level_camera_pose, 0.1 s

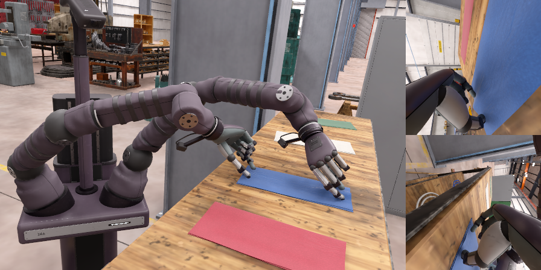R 156 361 808, 67 69 -27, 38 -1 93, 27, tips 14 11 140, 15 71 141, 6 35 80, -8 33 70, -22 32 63. L 375 361 716, 65 71 -28, 39 0 92, 25, tips 14 -13 140, 15 -70 141, 6 -35 80, -9 -32 70, -22 -32 63. Camera 1575, 2 32 95, 100 -7 0
R539590452567569473538499593027t500500500i500500500m500500500r500500500l500500500 L594590429565571472539500592025t500500500i500500500m500500500r500500500l500500500

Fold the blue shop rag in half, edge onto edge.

R540591453567570473538499593022t501503500i500495500m500500499l500501500 L594590430565571472539500592021t501498500i500505500l500500499
